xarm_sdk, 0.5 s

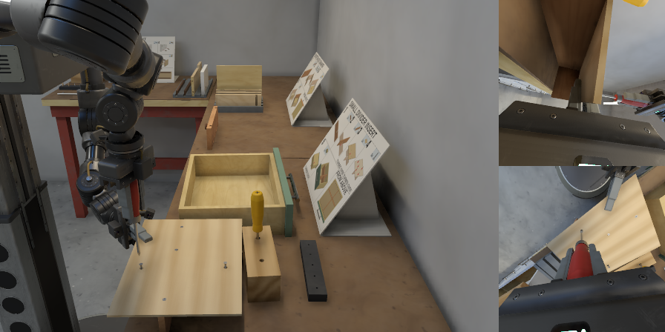R 317 -277 1039, -1 0 -100, 37 93 0, 27. L 303 -172 887, 68 -73 0, 0 0 100, 5. Base. Camera 560 -995 1469, -1 91 -42, 100 2 0
right.set_servo_cartesian([317.4, -276.7, 1039.3, 180.0, -0.5, 158.0])
right.set_gripper_position(207)
left.set_servo_cartesian([302.8, -172.0, 887.4, 90.0, 0.1, 42.8])
left.set_gripper_position(37)
base.move(0.0, 0.0, 0.0)

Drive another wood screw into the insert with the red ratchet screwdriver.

right.set_servo_cartesian([317.9, -277.4, 1019.9, 180.0, -0.5, 170.2])
right.set_gripper_position(0)
left.set_servo_cartesian([303.4, -172.0, 886.3, 90.1, 0.0, 42.8])
left.set_gripper_position(0)
base.move(-0.2, 0.0, 0.0)
